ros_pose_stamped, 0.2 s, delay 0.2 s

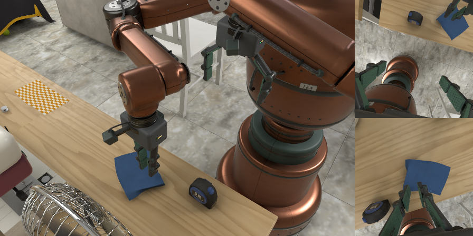R 646 -179 823, -1 -3 -100, -8 -100 3, 22. L 425 -75 984, 0 0 -100, 0 -100 0, 138. Camera 971 173 1466, -56 -43 -71, -61 80 -1
right_pose: {position: {x: 0.6459, y: -0.1787, z: 0.8225}, orientation: {x: 0.999, y: -0.042, z: -0.003, w: 0.015}}
right_gripper: {position: 0.0223}
left_pose: {position: {x: 0.4254, y: -0.0745, z: 0.9839}, orientation: {x: -1.000, y: 0.000, z: 0.000, w: 0.001}}
left_gripper: {position: 0.1380}

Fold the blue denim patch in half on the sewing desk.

right_pose: {position: {x: 0.6640, y: -0.1749, z: 0.8087}, orientation: {x: 0.982, y: -0.186, z: -0.002, w: 0.011}}
right_gripper: {position: 0.0222}
left_pose: {position: {x: 0.4255, y: -0.0748, z: 0.9839}, orientation: {x: -1.000, y: 0.000, z: 0.000, w: 0.000}}
